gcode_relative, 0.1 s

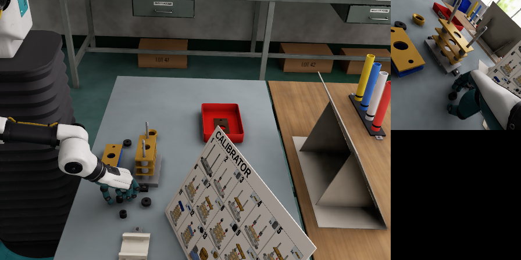R 373 -471 816, 0 0 -100, 95 33 0, 38, tips 15 20 124, 24 73 126, 6 73 126, -10 40 66, -21 39 60. Base. Camera 498 -1347 1683, 8 81 -58, 100 -8 3

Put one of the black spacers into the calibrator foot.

G91 G1 X0.0 Y0.0 Z0.0 A0.0 B0.0 C0.0 S26.7
M100 (thumb) 0.1 3.0 0.0
M100 (index) 0.0 -3.5 0.0
M100 (middle) 0.0 -2.6 0.0
